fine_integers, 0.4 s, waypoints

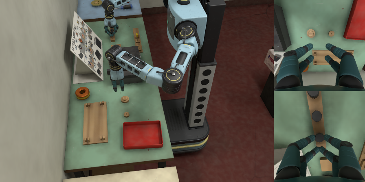R 468 -378 865, 0 0 -100, -99 12 0, 18, tips 18 -17 130, 19 18 131, -19 6 130, -19 -6 130. L 445 296 991, -1 0 -100, 0 100 0, 31, tips 19 24 131, 19 -24 131, -19 -23 131, -19 23 131. Base. Camera 413 1321 2030, -4 -68 -73, -99 10 -4
46829,-37757,86515,20807,-23517,-43,1832,1847,-1652,13032,1857,1801,13078,-1857,568,13015,-1857,-560,12975,44470,29602,99133,7,-31354,2,3119,1879,2369,13147,1857,-2370,13105,-1857,-2337,13078,-1857,2315,13090,0,0,0

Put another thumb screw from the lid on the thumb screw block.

46808,-37955,86315,20810,-23519,-39,328,1869,-923,12820,1857,420,12588,-1857,-536,12438,-1857,491,12475,44452,29630,99125,62,-31392,-6,3090,1879,2424,13141,1857,-2346,13102,-1857,-2222,13061,-1857,2265,13057,22,29,3
